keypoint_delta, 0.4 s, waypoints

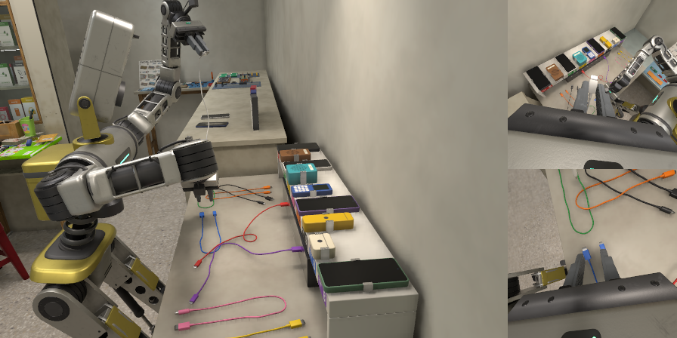R -195 534 1110, 0 86 50, 100 0 1, 30. L -175 77 1281, 52 65 -56, -74 1 -68, 15. Base. Camera 610, -2 37 93, 100 6 0

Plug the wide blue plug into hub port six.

R489528509481499490479499507 L500500500511500510489500490 B500500500
